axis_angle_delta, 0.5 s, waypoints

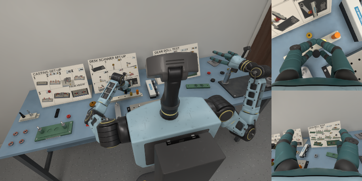R 394 -454 1268, 97 22 -7, 19 -94 -28, 112, tips 19 -66 131, 19 66 131, -19 66 131, -19 -66 131. L 623 120 961, 45 -22 -87, -45 -89 0, 0, tips 19 5 131, 19 -7 131, -19 -18 131, -19 16 131. Base. Camera -276 154 1740, 74 -9 -67, -20 -98 -9

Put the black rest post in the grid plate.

right position: 0.0 0.0 0.0; rotation: -0.81 -0.53 -0.26 0.1
left position: -14.2 -9.9 0.7; rotation: 0.00 0.00 -1.00 37.4; thumb: 0.0 -0.3 -0.2; index: 0.0 0.5 -0.2; middle: 0.0 0.4 -0.1; ring: 0.0 -0.5 -0.2
base: 0.0 0.0 0.0
